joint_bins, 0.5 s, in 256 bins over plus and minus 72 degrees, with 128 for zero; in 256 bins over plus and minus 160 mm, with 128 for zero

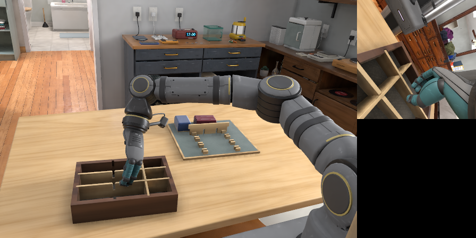R joints 11 78 80 75 -35 82 -121, 397 311 63, 7 33 -94, -99 15 -2, 18, tips 12 24 105, 18 54 105, 4 54 105. Torso joints 479. Base. Camera -178 414 503, 84 -33 -43, -34 -94 6

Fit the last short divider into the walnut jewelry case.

156 115 128 147 135 104 161 55 128 128 128 128 128 128 128 128 128 128 128 128 128
